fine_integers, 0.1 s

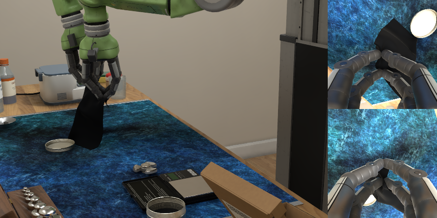R 398 -349 141, -21 9 -97, -82 53 23, 0, tips 18 -3 147, 18 7 148, -18 8 148, -18 -7 148. L 400 -212 136, -8 -14 -99, 89 -46 0, 0, tips 19 5 147, 18 -10 147, -18 -5 147, -18 5 147. Camera 707 982 439, -35 -90 -28, -93 37 -2
39821,-34924,14085,14275,-26209,-2744,0,1844,-271,14745,1842,715,14783,-1842,773,14847,-1842,-667,14836,39973,-21245,13631,26116,15789,-2186,0,1871,529,14733,1842,-997,14674,-1842,-487,14728,-1842,514,14729

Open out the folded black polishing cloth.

36677,-34798,11612,11897,-26676,-2356,0,1844,1633,13688,1842,-1979,13283,-1842,-2111,13255,-1842,2186,13245,36994,-21265,10958,26754,14762,-2062,0,1843,-1351,13738,1842,1559,13389,-1842,2043,13257,-1842,-2048,13254
